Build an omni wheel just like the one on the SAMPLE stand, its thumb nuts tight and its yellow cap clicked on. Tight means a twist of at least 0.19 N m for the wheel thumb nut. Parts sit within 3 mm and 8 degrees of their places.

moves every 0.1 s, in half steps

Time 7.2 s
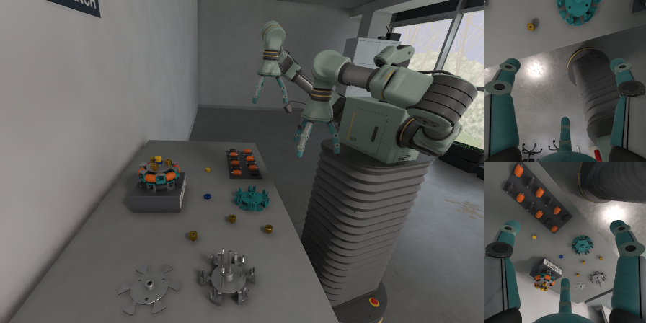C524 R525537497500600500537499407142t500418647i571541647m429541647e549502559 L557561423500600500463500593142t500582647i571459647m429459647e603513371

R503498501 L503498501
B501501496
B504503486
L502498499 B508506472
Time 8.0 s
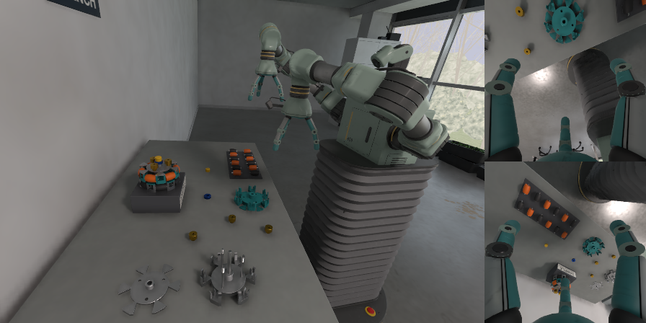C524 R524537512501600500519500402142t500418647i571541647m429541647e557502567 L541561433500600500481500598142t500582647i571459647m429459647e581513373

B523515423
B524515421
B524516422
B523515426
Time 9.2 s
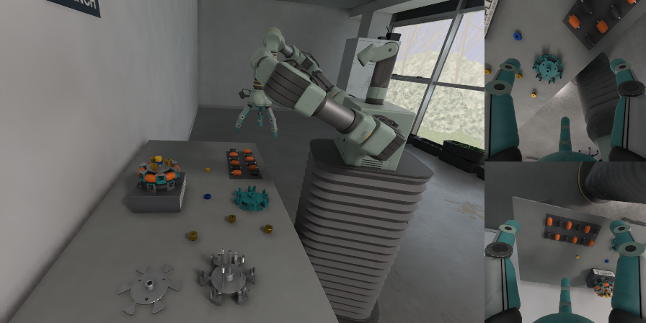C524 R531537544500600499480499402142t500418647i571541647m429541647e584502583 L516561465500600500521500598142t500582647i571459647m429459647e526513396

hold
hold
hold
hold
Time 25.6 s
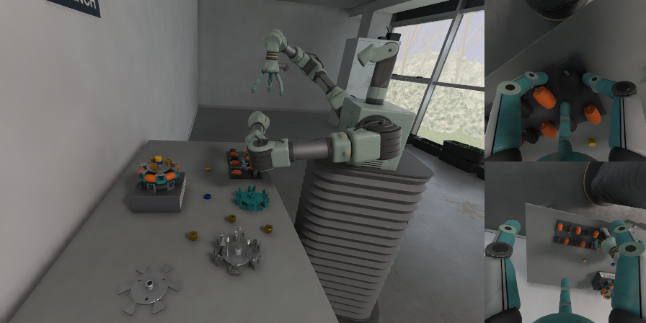C524 R534536560500600500480500402142t500418647i571541647m429541647e593503589 L520621496500600500510500401062t500539647i534480647m467480647e520572427

Lt500495500i496502500m504503500
L501498497i495503500m505503500
Lt500495500
Li495503500m505503500
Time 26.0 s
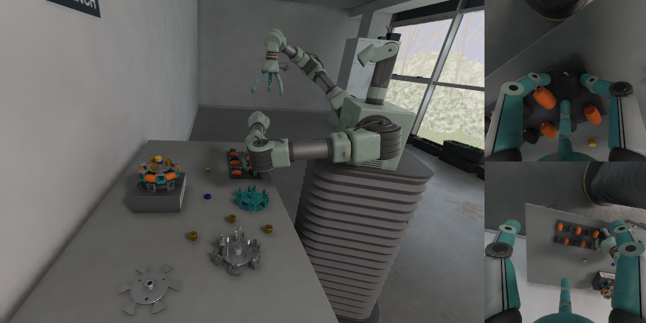C524 R534536560500600500480500402142t500418647i571541647m429541647e593503589 L520621496500600500510500401052t500535647i530483647m471483647e520572427

Lt500500499i495503500m505503500
Li495503500m505503500
Li495503500m505503500
Li495503500m505503500
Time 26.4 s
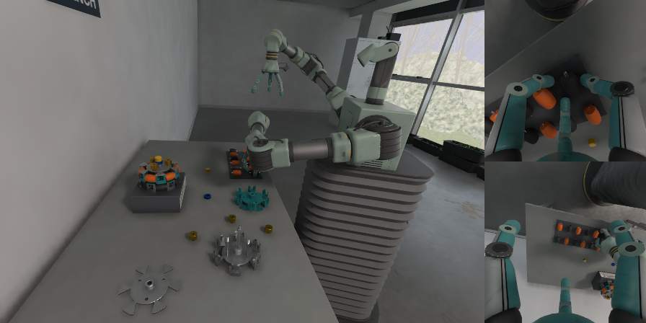C524 R534536560500600500480500402142t500418647i571541647m429541647e593503589 L520621496500600500510500401044t500535646i524486647m477486647e520572427

Lt500501501i495503500m505503500
Li495503500m505503500
Li495503500m505503500
Li495503500m505503500
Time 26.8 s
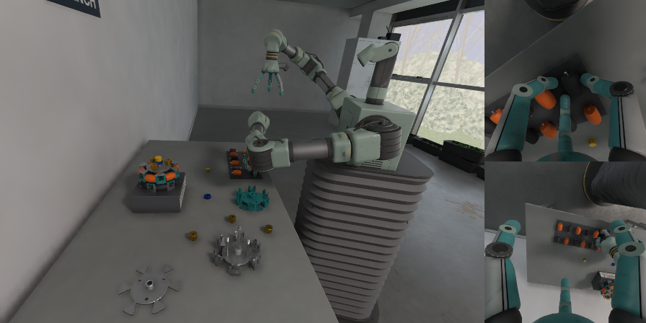C524 R534536560500600500480500402142t500418647i571541647m429541647e593503589 L520621497500600500510500401036t500536647i518489647m482490647e520572427

Li495503500m505503500
Li495503500m505503500
Li495503500m505503500
Li495503499m506503499
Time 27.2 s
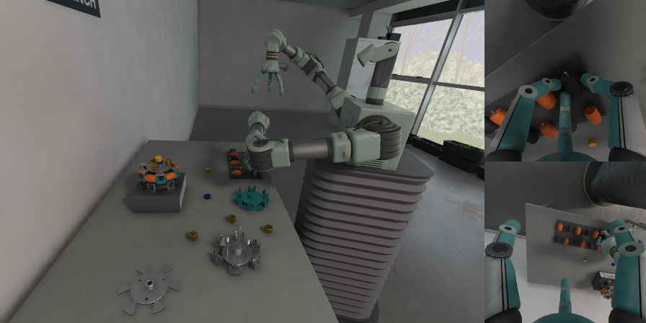C524 R534536560500600500480500402142t500418647i571541647m429541647e593503589 L520621497500600500510500401027t500536647i513493647m488493647e520572427

Lt500499499m503502499
Lt500494499i495503497m505503497
Lt500496500i497501500m502501500
Lt500499500i500500501m500501500
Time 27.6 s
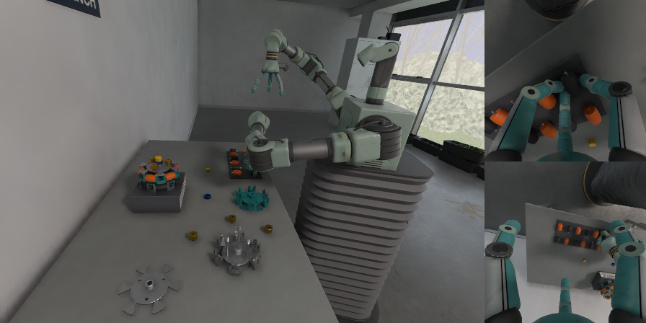C524 R534536560500600500480500402142t500418647i571541647m429541647e593503589 L520621496500600500510500401021t500534647i509494646m491494646e520572427

Lt500496499i496503498m505503498
Lt500492497i491506494m510507494
Lt500489497i488507492m512508492
Lt500489497i491506494
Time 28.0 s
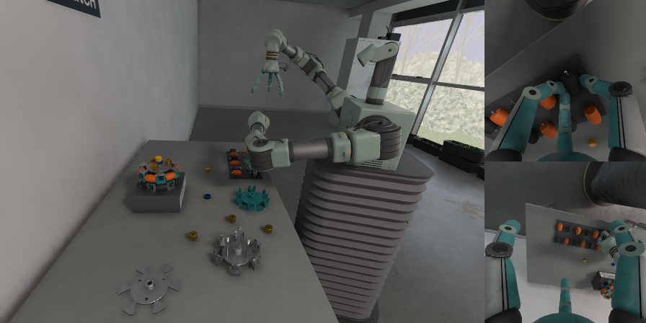C524 R534536560500600500480500402142t500418647i571541647m429541647e593503589 L520622497500600500510500401016t500533646i506496645m494496645e520572427

Lt500488496i491506494m510508493
Lt500489497i490507494m510507494
hold
Lm510507493
Lm511507493
hold
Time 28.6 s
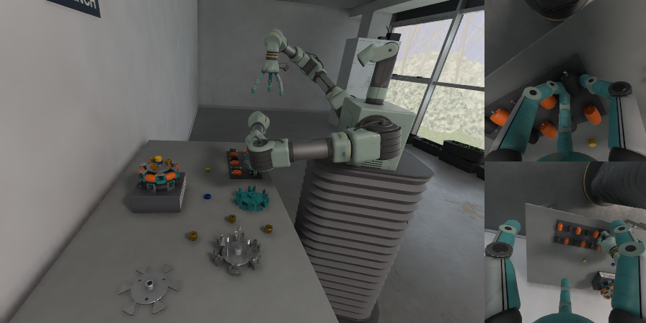C524 R534536560500600500480500402142t500418647i571541647m429541647e593503589 L520621496500600500510500401016t500533646i506496645m494496645e520572427

L501494497
L503476496500502500500
L501458493500506500500
L499448479500520500500
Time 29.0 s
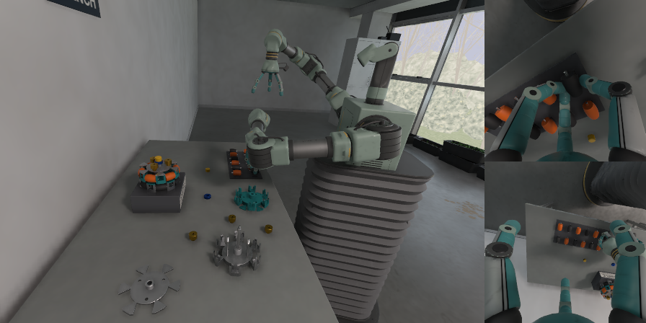C524 R534536560500600500480500402142t500418647i571541647m429541647e593503589 L520618496500600500508500400016t500533646i506496645m494496645e520570427

L495452461503536501500
L490454432504552503500
L484454406505566502500
L478456384506580504500
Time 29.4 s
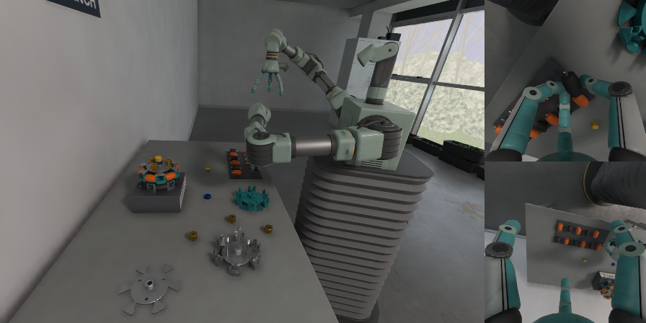C524 R534536560500600500480500402142t500418647i571541647m429541647e593503589 L518610484499600502477502403016t500533646i506496645m494495645e518563416

L478460373506592504500
L478464369505598506500
L480466368503600507500
L477470367504602509500
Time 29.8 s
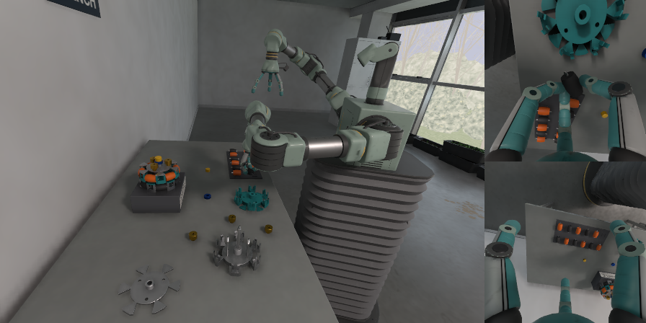C524 R534536560500600500480500402142t500418647i571541647m429541647e593503589 L513604462498600507427503431016t500533646i506496645m494495645e520555392

L478472369504602509500
L477476367504602509500
L478476369503600512500
L478480369503600512500
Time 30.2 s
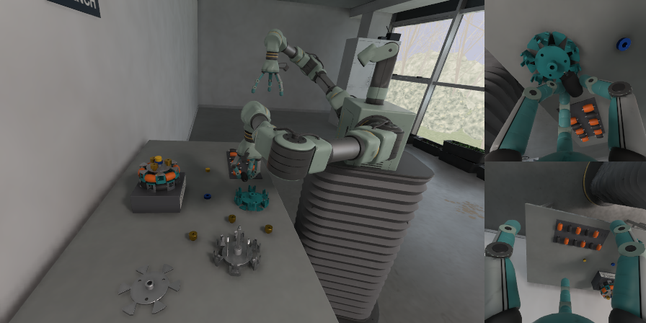C524 R534536559500600500480500402142t500418647i571541647m429541647e593503589 L509600440497599511401499485016t500533646i506496645m494495645e529548369

L479480371502600514500
L479482371502600514500
L479482371503600516500
L477484372503598516500
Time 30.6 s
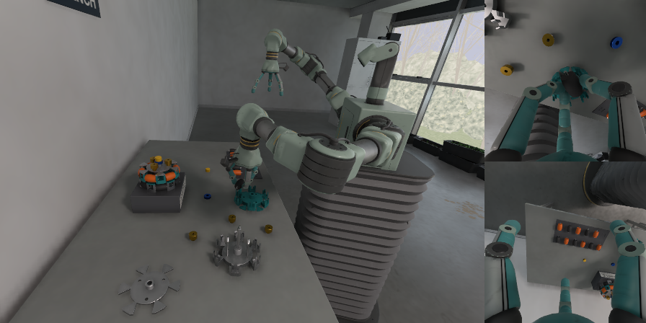C524 R534536559500600500480500402142t500418647i571541647m429541647e593503589 L505597418496599515410490542016t500533646i506496645m494495645e542545351

L477486372502600519500
L477488372500600520500
L479490371501600521500
L479490371501600521500
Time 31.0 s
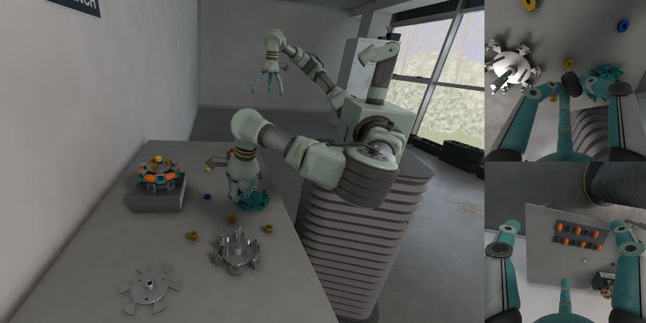C524 R534536559500600500480500402142t500418647i571541647m429541647e593503589 L500596396495598519450481584016t500533646i506496645m494495645e555544339

L478492369501600521500
L477496372500600524500
L478498373500598524500
L478504375499596527500
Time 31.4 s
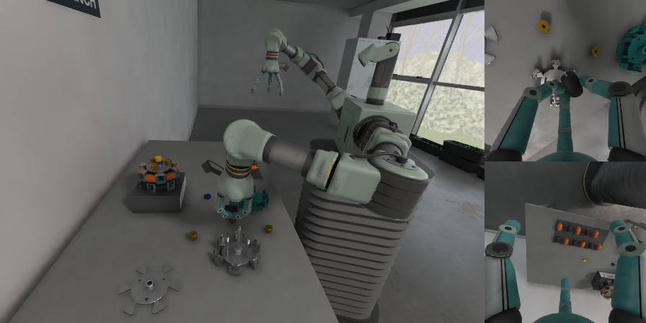C524 R534536559500600500480500402142t500418647i571541647m429541647e593503589 L496595373494597524507477597016t500533646i506496645m494495645e564545334

L479510377499594527500
L483520393499582525500
L488532415499566521500
L493548448499542512500
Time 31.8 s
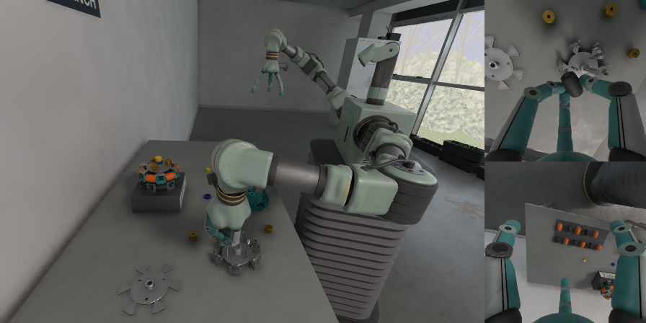C524 R534536559500600500480500402142t500418647i571541647m429541647e593503589 L493600355493596527553480583016t500533646i506496645m494495645e567546332

L498566477498522505500
L500572496
L503566501
L504542503
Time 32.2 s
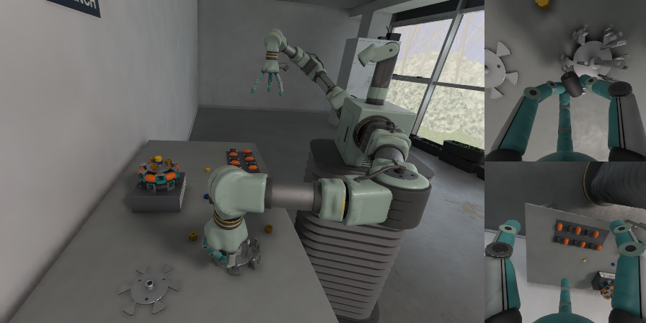C524 R534536559500600500480500402142t500418647i571541647m429541647e593503589 L492612353494596527558482580016t500533646i506496645m494495645e567549332

L503520501
hold
hold
L504496503501500502500
hold
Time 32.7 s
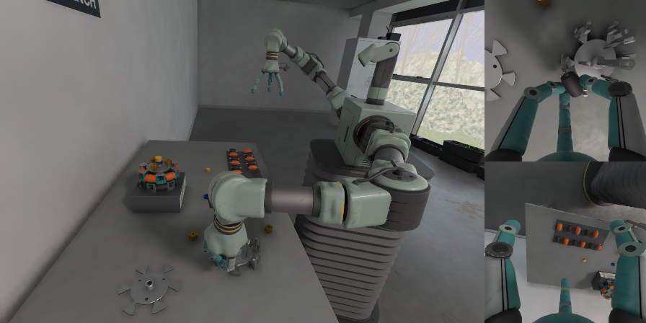C524 R534536559500600500480500402142t500418647i571541647m429541647e593503589 L492614353493596527558482580016t500533646i506496645m494495645e567550332

L503496501
hold
L501498502
L503500505502498499500
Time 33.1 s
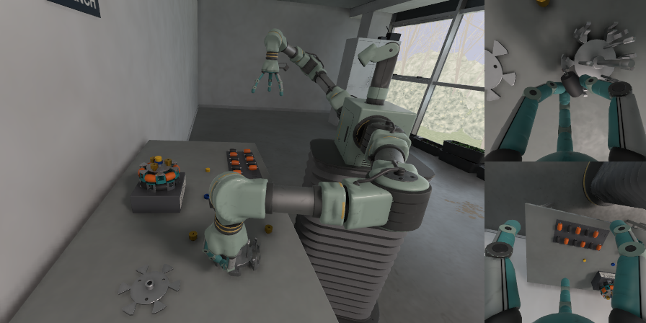C524 R534536559500600500480500402142t500418647i571541647m429541647e593503589 L492614353493596527558482579016t500533646i506496645m494495645e567550332

L503502507501496497500
L503502507
L503504505502498499500
L504506503
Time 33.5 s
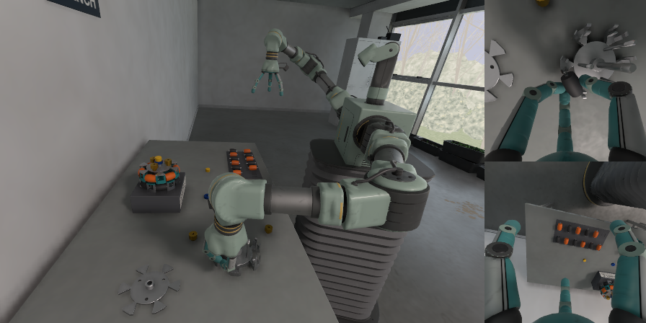C524 R534536559500600500480500402142t500418647i571541647m429541647e593503589 L492615354494596528556480580016t500533646i506496645m494495645e567550333

L503506501
L503506501499500498500
L503506501494498492500
L503504501489500485500
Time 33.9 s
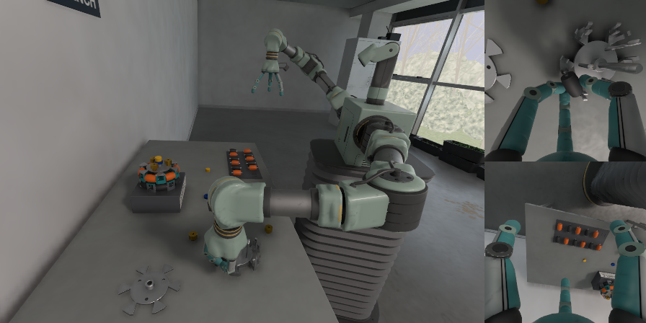C524 R534536559500600500480500402142t500418647i571541647m429541647e593503589 L493617354495596528556480581016t500533646i506496645m494495645e566551333

L502504504483500479500
L500504504482500475500
L498506505485500478500
L497506504490500487500
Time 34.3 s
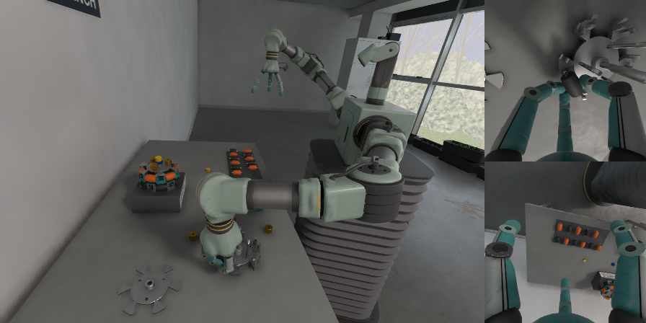C524 R534536559500600500480500402142t500418647i571541647m429541647e593503589 L493618354507598519553480582016t500533646i506496645m494495645e558550337

L499508503495500494500
L501510502
L503512501
L503512501
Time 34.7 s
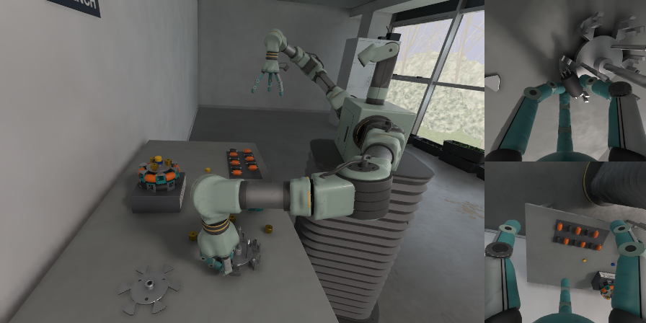C524 R534536559500600500480500402142t500418647i571541647m429541647e593503589 L492620354510598516552481583016t500533646i506496645m494495645e556551339

L501510502
hold
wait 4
L504496503
L504496505
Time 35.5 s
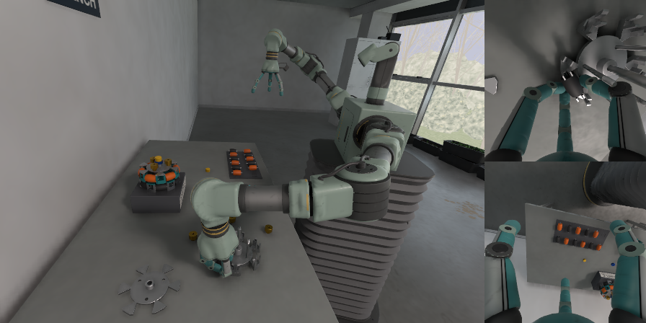C524 R534536559500600500480500402142t500418647i571541647m429541647e593503589 L492622354510598516552481583016t500533646i506496645m494495645e556551339

hold
hold
hold
L502496504t500495499i495504497m506504497
Lt500501500i499500500m501500500
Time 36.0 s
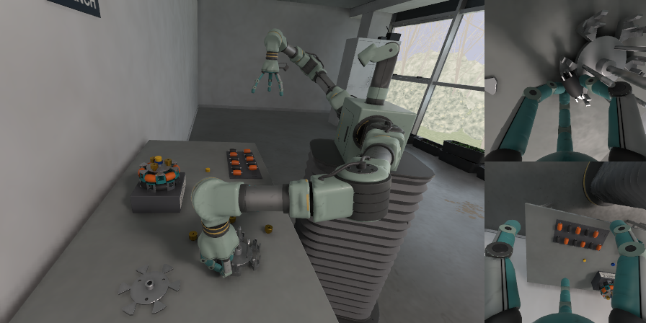C524 R534536559500600500480500402142t500418647i571541647m429541647e593503589 L492622355510598516552481583016t500533647i506495645m494495646e556551339

Lt500502500i501499500m499499500
L504496503t500503500i502499500m498499500
Lt500503499i503499499m497499499
Lt500507500i511494500m489494500
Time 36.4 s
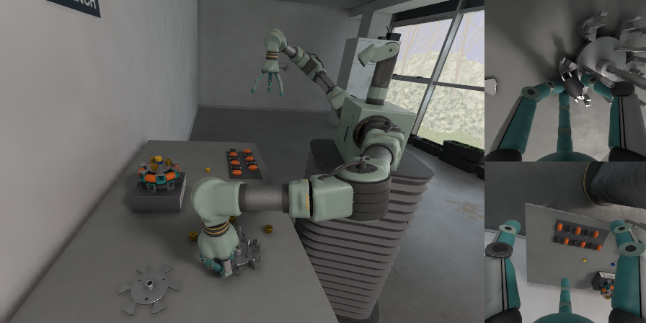C524 R534536559500600500480500402142t500418647i571541647m429541647e593503589 L492622355510598516553481583023t500537646i509493645m492493645e556551339

Lt500514500i528485500m471485500
Lt500510501i525487502m475487501
Lt500504500i517491501m483492500
Lt500497500m494497500
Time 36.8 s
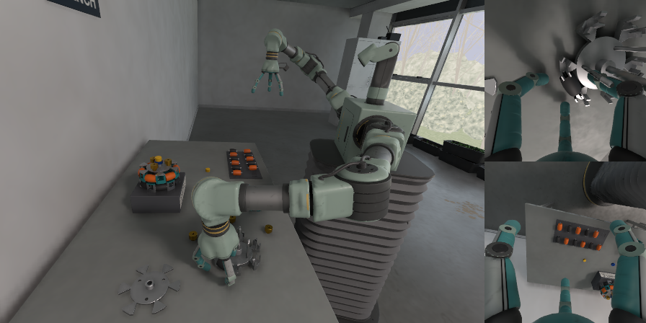C524 R534536559500600500480500402142t500418647i571541647m429541647e593503589 L492622355510598516553481583066t500547647i533481647m467481646e556551339

Lt500494500
Lt500494500
Lt500495500
hold
hold
